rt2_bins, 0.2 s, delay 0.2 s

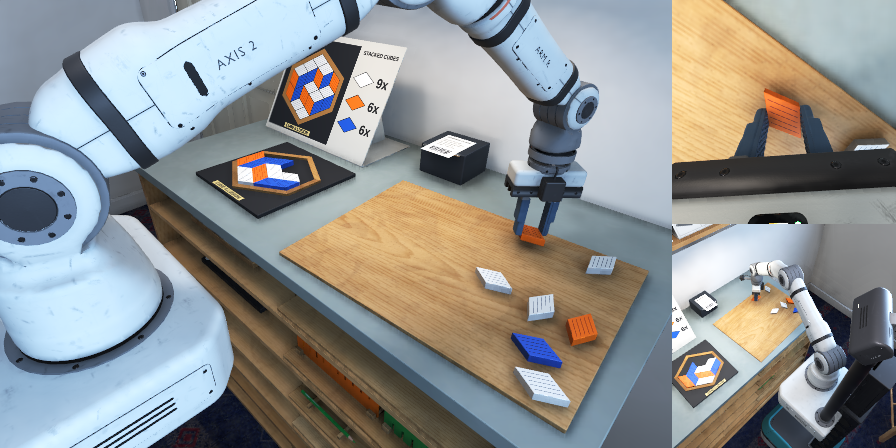R 714 -188 41, 0 0 -100, 70 -72 0, 33. Base. Camera 36 -431 466, 55 63 -54, 74 -67 -2

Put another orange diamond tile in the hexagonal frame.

0 122 153 138 128 128 120 184 128 128 128
